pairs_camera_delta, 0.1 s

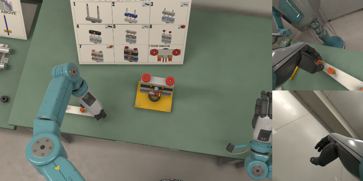R 406 27 981, 16 -87 47, 3 -47 -88, 33, tips 15 23 124, 21 71 125, 4 71 125. L -157 82 1138, -1 32 95, -79 -59 19, 16, tips 16 -31 124, 24 -62 125, 6 -62 125. Base. Camera 1960, 1 -32 -95

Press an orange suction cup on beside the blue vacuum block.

R: position x=+0 y=+0 z=+0 thumb thumb_x=+0 thumb_y=+0 thumb_z=+0 index index_x=+0 index_y=+0 index_z=+0 middle middle_x=+0 middle_y=+0 middle_z=+0 | L: position x=+0 y=+0 z=+1 grip=-7 thumb thumb_x=-1 thumb_y=-3 thumb_z=+0 index index_x=+0 index_y=+5 index_z=+0 middle middle_x=+0 middle_y=+5 middle_z=+0
